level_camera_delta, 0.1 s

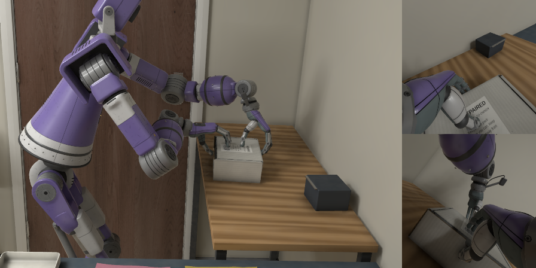R 106 669 1758, 57 82 7, 81 -57 11, 52, tips 15 12 125, 21 80 125, 4 79 125, -13 80 122. L 229 662 1752, -33 89 -31, -94 -29 16, 62, tips 15 -9 124, 21 -86 125, 4 -85 125, -13 -85 122. Base. Camera 748, 2 33 94, 100 -6 0

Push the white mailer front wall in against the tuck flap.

R502500499500500499484t499510499i500500500r500500500 L498501500500500501485t500500500i500506500m500503500r500500500 B500500500
